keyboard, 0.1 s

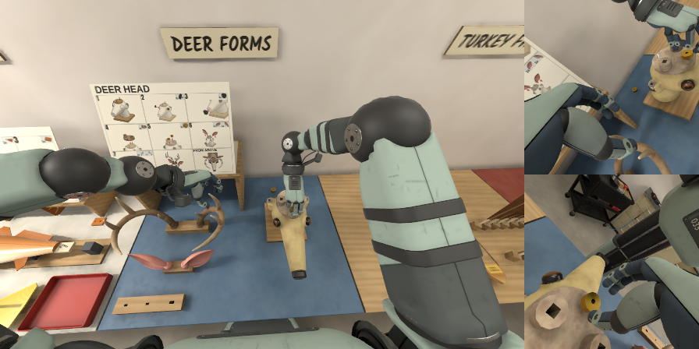R 105 489 299, 0 100 -1, 2 -1 -100, 33, tips 13 16 105, 20 62 105, 5 62 105, -8 34 55. L -136 398 271, 24 97 -10, -38 0 -93, 41, tips 13 -13 105, 20 -66 105, 5 -66 105, -8 -34 55. Base. Head -3 48. Camera 750, 0 75 66, 100 0 0

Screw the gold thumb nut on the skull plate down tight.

R> d1 L> d1
